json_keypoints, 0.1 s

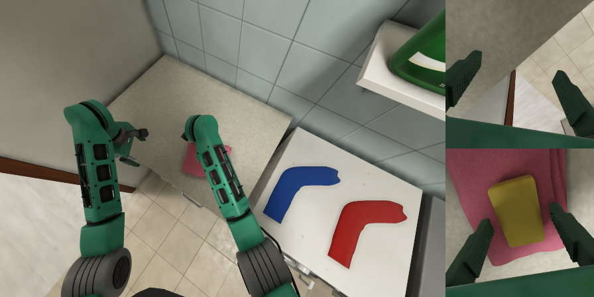R 443 138 915, 0 3 -100, 99 14 0, 78. L 367 398 974, 0 0 -100, -97 -24 0, 100. Base. Camera 254 15 1552, 35 10 -93, 27 -96 0
{"right": {"points": [442.7, 134.2, 1035.2, 394.4, 130.9, 915.0, 491.0, 144.7, 915.5]}, "left": {"points": [366.6, 397.8, 1093.8, 308.5, 383.3, 973.7, 424.9, 412.3, 973.9]}, "base": [0.0, 0.0, 0.000]}

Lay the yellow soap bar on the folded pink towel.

{"right": {"points": [434.2, 121.5, 1074.2, 385.6, 118.1, 954.2, 482.2, 131.9, 954.3]}, "left": {"points": [366.6, 397.5, 1093.7, 308.6, 383.0, 973.7, 424.9, 412.1, 973.8]}, "base": [0.0, 0.3, 0.000]}
